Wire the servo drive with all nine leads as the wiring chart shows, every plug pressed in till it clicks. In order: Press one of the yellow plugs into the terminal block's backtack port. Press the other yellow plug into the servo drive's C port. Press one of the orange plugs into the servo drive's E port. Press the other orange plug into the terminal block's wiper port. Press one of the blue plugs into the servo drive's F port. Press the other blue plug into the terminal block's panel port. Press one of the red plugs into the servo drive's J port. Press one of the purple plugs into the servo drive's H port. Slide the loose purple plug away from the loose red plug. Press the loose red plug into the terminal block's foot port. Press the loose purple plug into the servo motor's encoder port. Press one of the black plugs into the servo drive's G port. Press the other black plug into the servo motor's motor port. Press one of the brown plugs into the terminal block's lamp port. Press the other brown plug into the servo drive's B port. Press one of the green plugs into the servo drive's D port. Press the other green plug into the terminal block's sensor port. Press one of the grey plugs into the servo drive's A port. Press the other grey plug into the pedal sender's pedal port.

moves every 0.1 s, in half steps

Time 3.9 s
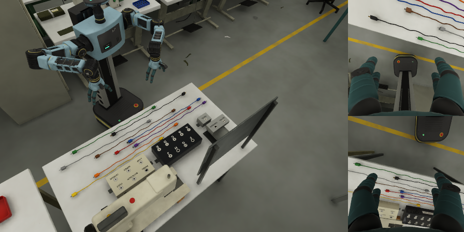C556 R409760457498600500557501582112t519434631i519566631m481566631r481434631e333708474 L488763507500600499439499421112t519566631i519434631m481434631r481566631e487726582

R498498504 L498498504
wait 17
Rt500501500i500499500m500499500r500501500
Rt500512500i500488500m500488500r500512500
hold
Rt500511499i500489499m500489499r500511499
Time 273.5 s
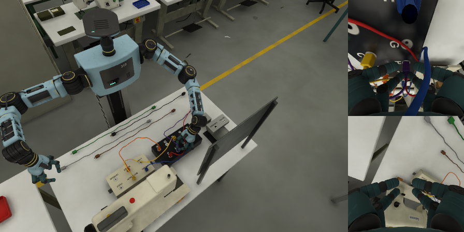C556 R380754334523597492526502597020t519481609i519518608m481521631r481479631e328715403 L531803396460585467561498421024t519520609i519480609m481491632r481510632e538740487

hold
hold
hold
Lm500491500r500509500
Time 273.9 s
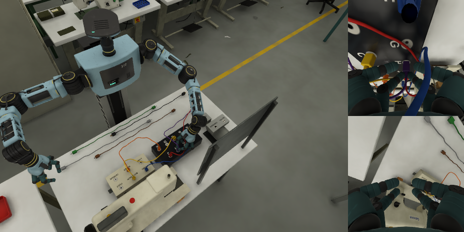C556 R380754334523597492526502597020t519481609i519518608m481521631r481479631e328715403 L531803396460586467561498421024t519520609i519480609m481491632r481510632e538740488

Lm500493499r500507499
Lm500493499r500507499
Lm500491500r500508499
L499498502r500506500
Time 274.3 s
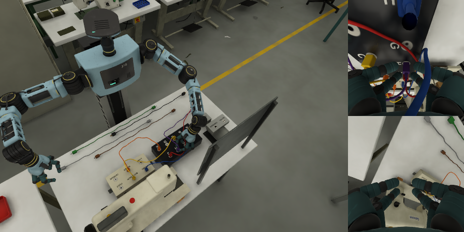C556 R380754334523597492526502597020t519481609i519518608m481521631r481479631e328715403 L532803396460586467561498421024t519520609i519480609m481482631r481519631e538740488

Lm500495500r500504500
L499498502r500501500
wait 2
L506486507
L514472513
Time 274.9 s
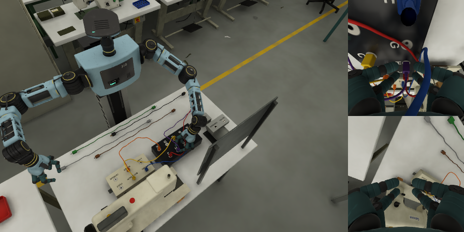C556 R380754334523597492526502597020t519481609i519518608m481521631r481479631e328715403 L532803396460586467561498421024t519520609i519480609m481478631r481521631e538740488

L523452522
L530438530
L536420537
L538408542
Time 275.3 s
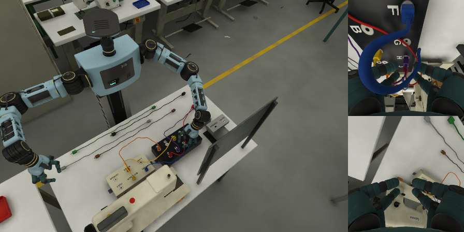C556 R380754334523597492526502597020t519481609i519518608m481521631r481479631e328715404 L535795399461586467561498421024t519520609i519480609m481478631r481521631e541736492

L538402555
L536406565
L533430575503500499500
L534454582506500496500
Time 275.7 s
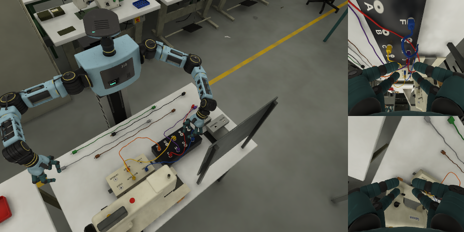C556 R380754334523597492526502597020t519481609i519518608m481521631r481479631e328715403 L542778409461586467562497421024t519520609i519480609m481478631r481521631e545730502

L535472591507498494500
L536480598510498493500
L538486608510496493500
L539490615511496492500
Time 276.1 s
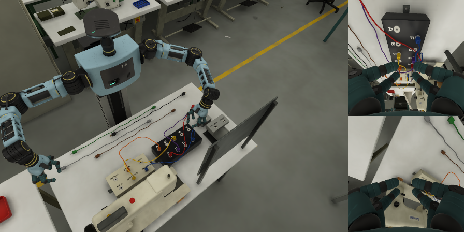C556 R380754334523597492526502597020t519481609i519518608m481521631r481479631e328715403 L548774425466589470563498422024t519520609i519480609m481478631r481521631e547726515

L539494620509496491500
L538496622509498491500
L537496619511498492500
L535498614511498492500
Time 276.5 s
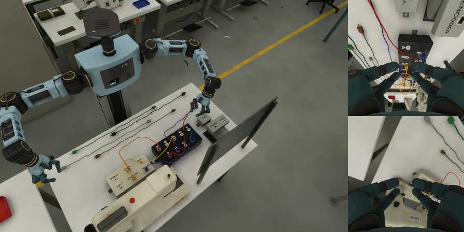C556 R380754334523597492526502597020t519481609i519518608m481521631r481479631e328715403 L554773441471592472564497424024t519520609i519480609m481478631r481521631e545723531

L534504611510496493500
L532514612507496494500
L533526615507498494500
L532538616507498494500
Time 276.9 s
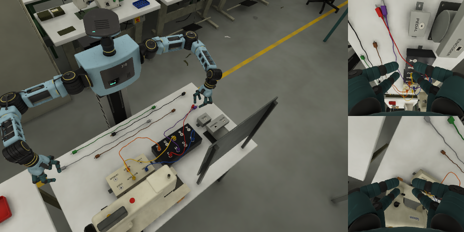C556 R380754334523597492526502597020t519481609i519518608m481521631r481479631e328715403 L561775462476594476566498425024t519520609i519480609m481478631r481521631e540718543

L531548614507498494500
L529556608507498494500
L526566600507498494500
L522574590505498494500
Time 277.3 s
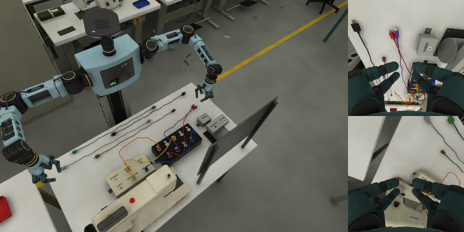C556 R380754334523597492526502597020t519481609i519518608m481521631r481479631e328715403 L566784480479595479567499426024t519520609i519480609m481478631r481521631e535715552

L517578576505498494500
L514580564505498494500
L508588548504498495500
L505594536
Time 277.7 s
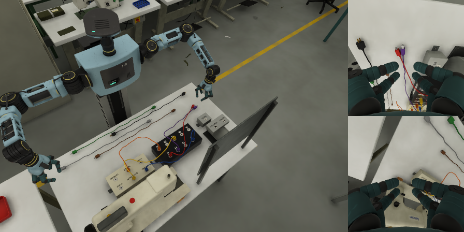C556 R380754334523597492526502597020t519481609i519518608m481521631r481479631e328715403 L569798491481596481568499426024t519520609i519480609m481478631r481521631e534714554

L504596524
L502594519
L500580513
L501562507
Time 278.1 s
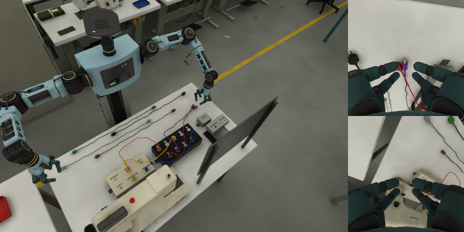C556 R380754334523597492526502597020t519481609i519518608m481521631r481479631e328715403 L570814494482597482568499427024t519520609i519480609m481478631r481521631e536718551

L500538504
hold
hold
hold
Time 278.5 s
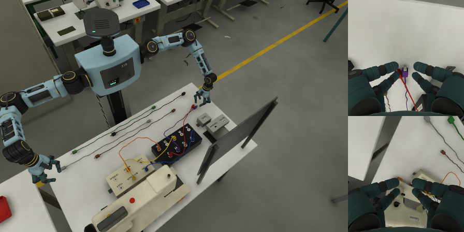C556 R380754334523597492526502597020t519481609i519518608m481521631r481479631e328715403 L570818495482597482568499427024t519520609i519480609m481478631r481521631e537720549

hold
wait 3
Lm500508500r500493500
hold
hold
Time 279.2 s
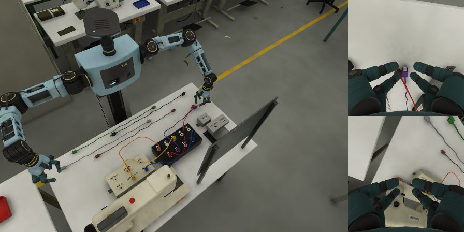C556 R380754334523597492526502597020t519481609i519518608m481521631r481479631e328715403 L570818495482597482568499427024t519520609i519480609m481484631r481516631e537720549

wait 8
L498500499
hold
hold
hold
hold
L496504503
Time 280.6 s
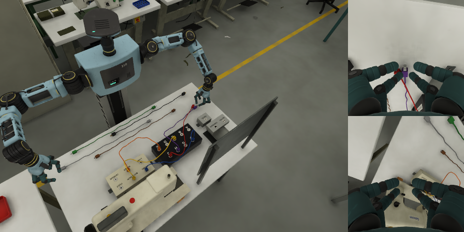C556 R380754334523597492526502597020t519481609i519518608m481521631r481479631e328715403 L570819494482597482568499427024t519520609i519480609m481486631r481514631e537720549

L494508504
L495512502
L497514501
L499514502
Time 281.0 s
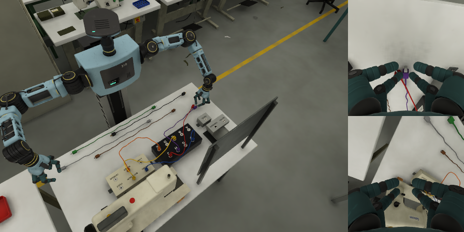C556 R380754334523597492526502597020t519481609i519518608m481521631r481479631e328715403 L569820495482597482568499427024t519520609i519480609m481486631r481514631e537721549

L499514502
L498514504
L498514504
L499514502
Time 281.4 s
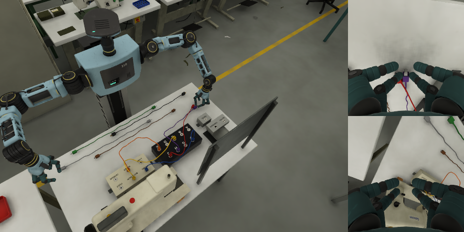C556 R380754334523597492526502597020t519481609i519518608m481521631r481479631e328715403 L569823495482597482568499427024t519520609i519480609m481486631r481514631e538722548

L499512502
L500508500
hold
hold
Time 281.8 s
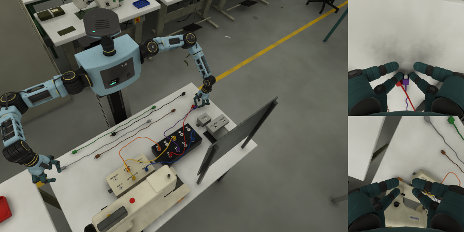C556 R380754334523597492526502597020t519481609i519518608m481521631r481479631e328715403 L569824495482597482568499427024t519520609i519480609m481486631r481514631e538723547

hold
Lm500506500r500494500
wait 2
Lm500504499r500495499
Lm500506498r500492498
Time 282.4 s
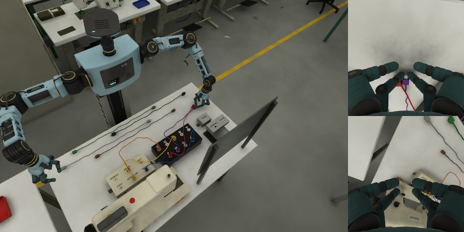C556 R380754334523597492526502597020t519481609i519518608m481521631r481479631e328715403 L569824495482597482568499427024t519520609i519480609m481490632r481511632e538723547

Lm500508497r500490497
Lm500510496r500489496
Lm500512495r500488495
Lm500514494r500487494
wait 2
L504500502
L509500504
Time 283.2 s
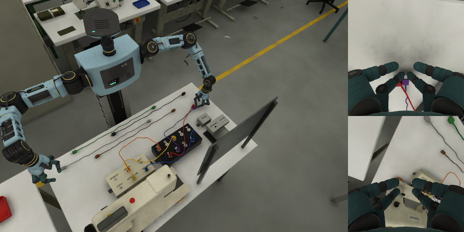C556 R380754334523597492526502597020t519481609i519518608m481521631r481479631e328715403 L570824495482597482568499427024t519520609i519480609m481490632r481509632e538723547

L517498506500502500500
L525498507500504500500
L532498508500506500500
L536498508500510500500
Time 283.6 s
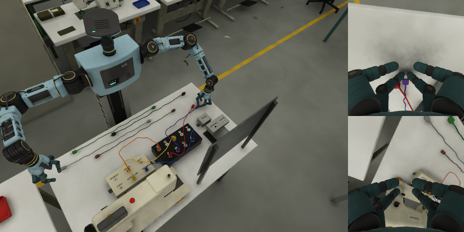C556 R380754334523597492526502597020t519481609i519518608m481521631r481479631e328715403 L574824496481597482566499425024t519520609i519480609m481490632r481509632e538724546

L540498510501512498500
L540498510501514498500
L537500511501512498500
L532500511500512500500e509508476
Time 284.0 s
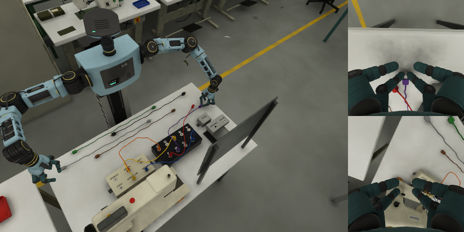C556 R380754334523597492526502597020t519481609i519518608m481521631r481479631e328715403 L580824497480597484561499420024t519520609i519480609m481490632r481509632e540727542

L526500510
L521498508498508499500
hold
hold
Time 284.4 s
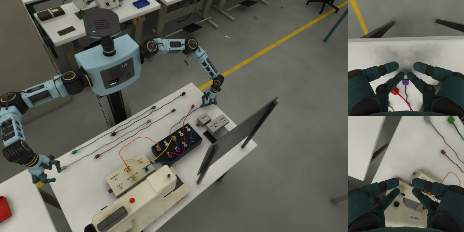C556 R380754334523597492526502597020t519481609i519518608m481521631r481479631e328715403 L584824498480597484557499418024t519520609i519480609m481490632r481509632e541728539

L502500501501500498500
hold
hold
hold
hold
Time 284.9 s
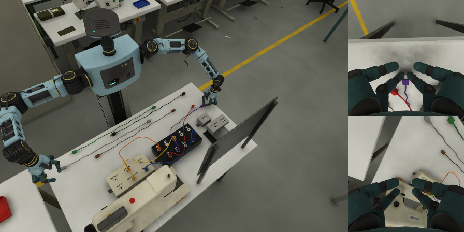C556 R380754334523597492526502597020t519481609i519518608m481521631r481479631e328715403 L584824498480597485557499418024t519520609i519480609m481490632r481509632e541728539

Lm500492500r500509500
Lm500493499r500507499
L499498502m500493499r500507499
Lm500492499r500508499
